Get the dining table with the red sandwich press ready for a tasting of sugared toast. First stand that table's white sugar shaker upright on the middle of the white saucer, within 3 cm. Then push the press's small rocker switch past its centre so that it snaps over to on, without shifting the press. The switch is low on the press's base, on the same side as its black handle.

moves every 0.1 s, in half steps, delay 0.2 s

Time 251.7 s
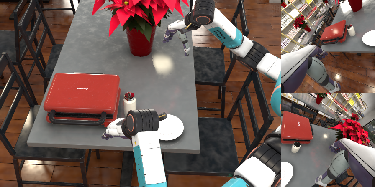C542 R530710548500600500434500575093t515490622i521603619m504605623r487605619l472601598e606718542 L483733445500600500566500425093t515510622i521397619m504395623r487394619l472398598e517729360

hold
R490508498499504503500 L500498500
R474522493498510505500e496500497
R457538491496516509500e500496500
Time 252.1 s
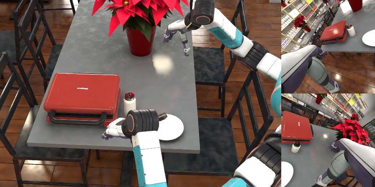C542 R530710548499600500434499575093t515490622i521603619m504605623r487605619l472601598e606718542 L483733445500600500566500425093t515510622i521397619m504395623r487394619l472398598e517729360

R446548492495522512500e499492498
R440558493494526514500e493490495 L502500499
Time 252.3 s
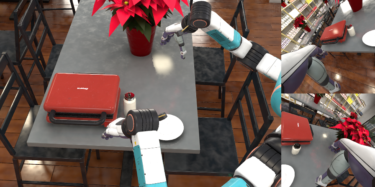C542 R526714547497600499438499578093t515490622i521603619m504605623r487605619l472601598e606718542 L483733446500600500566500425093t515510622i521397619m504395623r487394619l472398598e517729360

R435560491495526516500e488490490
R434564489494526514500e476504479
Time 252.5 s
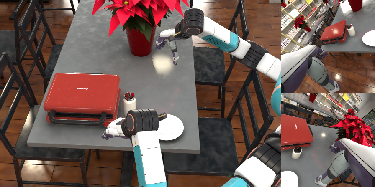C542 R519719546493600498446498584093t515490622i521603619m504605623r487605619l472601598e605717542 L483733446500600500566500425093t515510622i521397619m504395623r487394619l472398598e517729360

R435566488492528515500e467518470
R438568489493528517500
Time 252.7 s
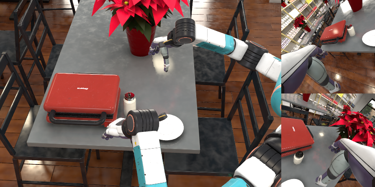C542 R512727545487599497455497589093t515490622i521603619m504605623r487605619l472601598e604716540 L483733445500600500566500425093t515510622i521397619m504395623r487394619l472398598e517729360

R441570490495528516500e467522466
R447570489494526514500e474508471
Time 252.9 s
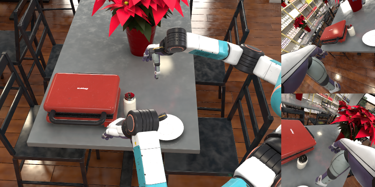C542 R504734544481598495465498594093t515490622i521603619m504605623r487605619l472601598e600718537 L483733445500600500566500425093t515510622i521397619m504395623r487394619l472398598e517729360

R457564491496524513500e477504473
R468554494497520513500e483500480
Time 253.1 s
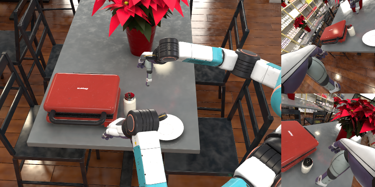C542 R498742543475597495475498597093t515490622i521603619m504605623r487605619l472601598e596721533 L483733445500600500566500425093t515510622i521397619m504395623r487394619l472398598e517729360

R477544494497516511500e490500485
R487528497498510505500e493498490
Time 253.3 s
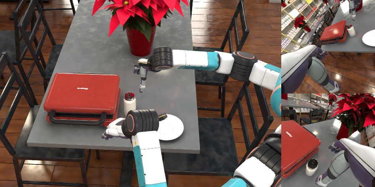C542 R493749542470595496483499599093t515490622i521603619m504605623r487605619l472601598e593721530 L483733445500600500566500425093t515510622i521397619m504395623r487394619l472398598e517729360

hold
hold
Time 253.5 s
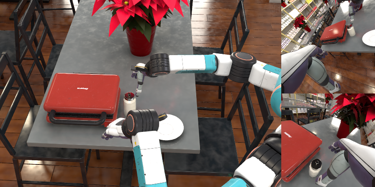C542 R490754542467594497489500599093t515490622i521603619m504605623r487605619l472601598e592721528 L483733445500600500566500425093t515510622i521397619m504395623r487394619l472398598e517729360

hold
R500500500 L500498500
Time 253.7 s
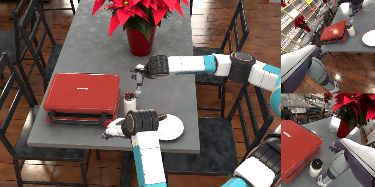C542 R490754542466594497490499599093t515490622i521603619m504605623r487605619l472601598e592721528 L483733446500600500566500425093t515510622i521397619m504395623r487394619l472398598e517729360

R499500498 L499500498
R499502498t500502500i500498501m500498500r500498500l500499501
